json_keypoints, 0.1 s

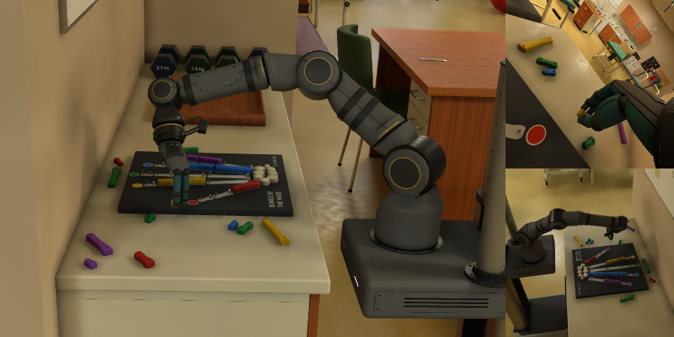R 522 -7 49, -1 7 -100, -19 98 7, 9, tips 13 27 104, 18 47 106, 3 49 105. Base. Camera 466 1422 658, -6 -93 -35, -100 5 4
{"arm": {"points": [523.0, -14.9, 168.3, 524.8, -20.7, 47.7, 519.5, 7.3, 49.6], "thumb": [12.9, 26.6, 104.3], "index": [18.1, 46.7, 105.6], "middle": [3.1, 49.0, 105.4]}, "base": [0.0, 0.0, 0.000]}

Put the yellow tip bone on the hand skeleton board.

{"arm": {"points": [525.1, -24.1, 170.0, 525.7, -25.9, 49.6, 525.5, -5.9, 50.9], "thumb": [13.8, 36.7, 100.9], "index": [16.9, 39.6, 103.5], "middle": [3.2, 45.9, 104.2]}, "base": [0.3, 0.2, 0.000]}
